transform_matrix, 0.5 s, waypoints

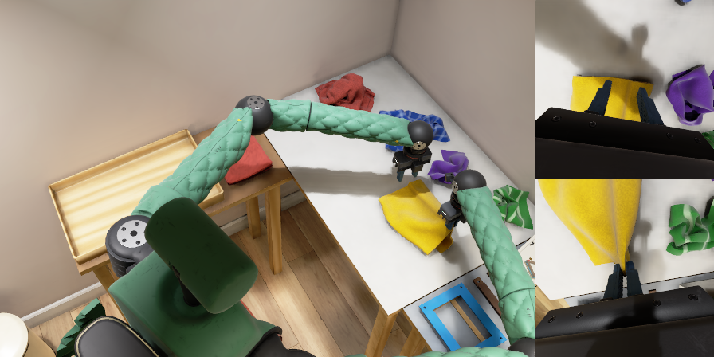R 842 -228 109, 0 0 -100, 94 -34 0, 8. L 929 -14 75, 0 0 -100, 87 -49 0, 43. Base. Camera -148 -445 1620, 40 41 -82, 67 -74 -4
right matrix: 0.342 0.940 -0.001 0.842 0.940 -0.342 0.002 -0.228 0.002 -0.001 -1.000 0.109; gripper: 0.008
left matrix: 0.490 0.872 0.001 0.929 0.872 -0.490 -0.001 -0.014 0.000 0.002 -1.000 0.075; gripper: 0.043
base: 0.000 0.000 0.000

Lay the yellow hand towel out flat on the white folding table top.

right matrix: 0.342 0.940 -0.002 0.842 0.940 -0.342 0.002 -0.228 0.002 -0.002 -1.000 0.109
left matrix: 0.048 0.999 0.000 0.920 0.999 -0.048 0.002 0.001 0.002 -0.001 -1.000 0.082; gripper: 0.046
